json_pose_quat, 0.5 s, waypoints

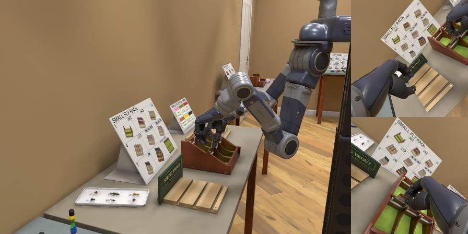R 426 133 146, 20 1 -98, 98 2 20, 0, tips 15 41 124, 24 54 125, 5 54 125, -10 43 56, -22 42 51. L 376 394 219, 0 0 -100, -97 24 0, 24, tips 15 -27 124, 23 -66 126, 7 -66 125, -10 -40 66, -22 -39 59. Base. Camera 112 1344 576, 37 -89 -26, -93 -38 0
{"right": {"position": [0.426, 0.133, 0.146], "rotation": [0.070, 0.697, 0.710, 0.074], "gripper": 0.000, "thumb": [0.015, 0.041, 0.124], "index": [0.024, 0.054, 0.125], "middle": [0.005, 0.054, 0.125], "ring": [-0.010, 0.043, 0.056], "little": [-0.022, 0.042, 0.051]}, "left": {"position": [0.376, 0.394, 0.219], "rotation": [0.001, -0.616, 0.788, -0.001], "gripper": 0.024, "thumb": [0.015, -0.027, 0.124], "index": [0.023, -0.066, 0.126], "middle": [0.007, -0.066, 0.125], "ring": [-0.010, -0.040, 0.066], "little": [-0.022, -0.039, 0.059]}, "base": [0.000, 0.000, 0.000]}

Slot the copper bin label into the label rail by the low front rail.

{"right": {"position": [0.432, 0.135, 0.131], "rotation": [0.088, 0.695, 0.709, 0.083], "thumb": [0.016, 0.059, 0.117], "index": [0.022, 0.046, 0.122], "middle": [0.006, 0.046, 0.121], "ring": [-0.010, 0.044, 0.055], "little": [-0.021, 0.042, 0.051]}, "left": {"index": [0.023, -0.067, 0.126], "ring": [-0.010, -0.040, 0.065]}}
